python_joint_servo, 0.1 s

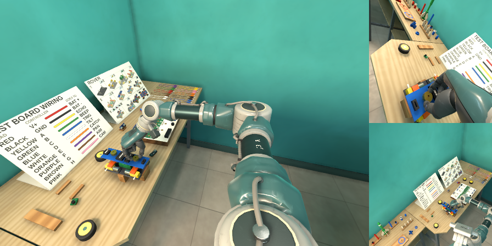R joints 71 73 -78 92 109 -56 -44, 529 -312 878, -1 0 -100, 58 81 -1, 9, tips 13 30 124, 16 64 125, 6 44 66, -10 41 58, -21 41 53. Torso joints 645. Base. Head -53 37. Camera 105 -75 1381, 48 -64 -60, -80 -60 0
arm.servo_j([1.242, 1.275, -1.362, 1.610, 1.902, -0.973, -0.770])
arm.gripper.move(0.009)
arm.move_thumb(0.013, 0.030, 0.124)
arm.move_index(0.016, 0.064, 0.125)
arm.move_middle(0.006, 0.044, 0.066)
arm.move_ring(-0.010, 0.041, 0.058)
arm.move_little(-0.021, 0.041, 0.053)
torso.move(0.645)
base.move(0.000, 0.000, 0.000)
head.move(-0.931, 0.638)

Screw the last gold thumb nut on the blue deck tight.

arm.servo_j([1.298, 1.339, -1.460, 1.768, 1.608, -0.808, -0.226])
arm.gripper.move(0.000)
arm.move_thumb(0.018, 0.050, 0.118)
arm.move_index(0.018, 0.045, 0.118)
arm.move_middle(0.006, 0.044, 0.064)
arm.move_ring(-0.011, 0.041, 0.056)
arm.move_little(-0.021, 0.041, 0.051)
head.move(-0.928, 0.639)
